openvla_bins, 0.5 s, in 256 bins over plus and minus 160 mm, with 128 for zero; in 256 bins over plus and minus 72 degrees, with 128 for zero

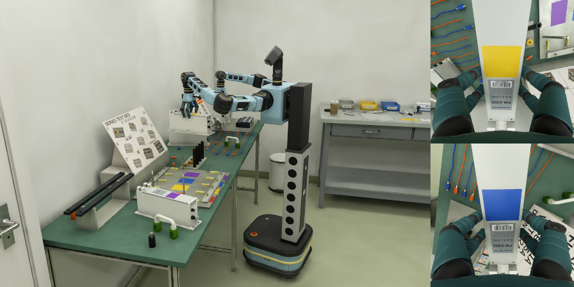R 43 -295 2555, 2 95 30, -98 7 -19, 51, tips 19 -33 130, 19 34 131, -19 34 131, -19 -33 131. L -154 -174 2028, 2 95 30, -49 27 -83, 51, tips 19 32 130, 19 -35 131, -19 -35 131, -19 32 131. Base. Camera 725, -1 -95 -30

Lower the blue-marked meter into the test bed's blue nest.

128 128 128 128 128 128 82 128 128 128 128 128 128 128 128 128 128 128 128 125 129 121 128 129 128 83 128 128 128 128 128 128 128 128 128 128 128 128 128 128 128
